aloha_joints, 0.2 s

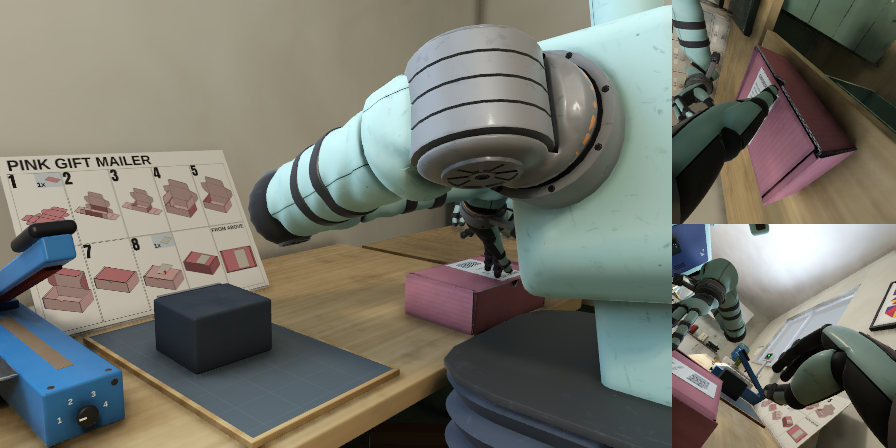R joints 29 71 -34 76 -36 105 42, 431 -316 924, -2 88 -47, 7 47 88, 14, tips 12 26 105, 17 53 105, 3 52 105. L joints 80 10 -75 119 72 -106 62, 306 -134 880, 36 19 -91, -14 98 15, 22, tips 46 -87 62, 28 -116 86, 6 -127 88. Torso joints 206. Base. Camera -144 616 1118, 69 -70 -17, -71 -70 1
[1.404, 0.181, -1.300, 2.071, 1.258, -1.851, 1.075, 0.27, 0.046, -0.087, 0.062, 0.028, -0.116, 0.086, 0.006, -0.127, 0.088, 0.500, 1.246, -0.593, 1.328, -0.637, 1.830, 0.731, 0.18, 0.012, 0.026, 0.105, 0.017, 0.053, 0.105, 0.003, 0.052, 0.105, 0.206, 0.000, 0.000, 0.000]

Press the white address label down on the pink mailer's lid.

[1.402, 0.206, -1.278, 2.027, 1.253, -1.797, 0.985, 0.29, 0.046, -0.087, 0.062, 0.024, -0.119, 0.082, 0.004, -0.128, 0.086, 0.501, 1.245, -0.593, 1.326, -0.638, 1.832, 0.730, 0.18, 0.013, 0.025, 0.105, 0.017, 0.053, 0.105, 0.003, 0.052, 0.105, 0.206, 0.000, 0.000, 0.000]
